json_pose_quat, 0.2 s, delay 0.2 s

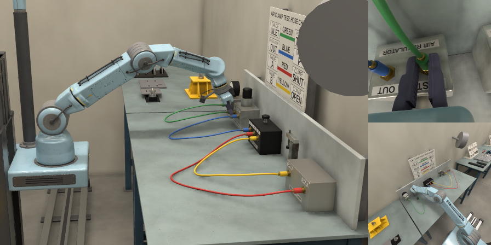R 776 100 922, 37 -1 -93, 1 100 -1, 13. Base. Camera 248 -1956 1519, 15 94 -30, 99 -16 2
{"arm": {"position": [0.776, 0.100, 0.922], "rotation": [0.191, 0.004, 0.982, -0.006], "gripper": 0.013}, "base": [0.000, 0.000, 0.000]}

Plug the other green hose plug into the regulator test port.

{"arm": {"position": [0.774, 0.100, 0.921], "rotation": [0.203, -0.001, 0.979, -0.004], "gripper": 0.000}}
